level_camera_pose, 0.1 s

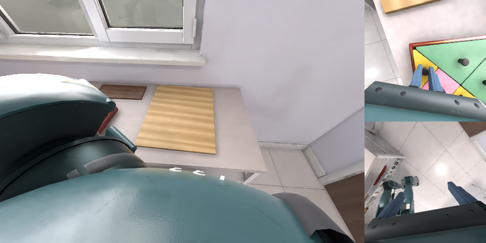R 461 216 -126, 0 100 0, 77 0 -64, 110. L -592 457 346, -18 98 11, 52 0 85, 16. Base. Head 40 50. Camera 526, 0 77 64, 100 0 0
R615554218500600500577500436110 L352614337482598511552500585016 B500500500 E500500

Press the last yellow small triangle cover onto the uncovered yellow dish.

L352614336482598511552500585000
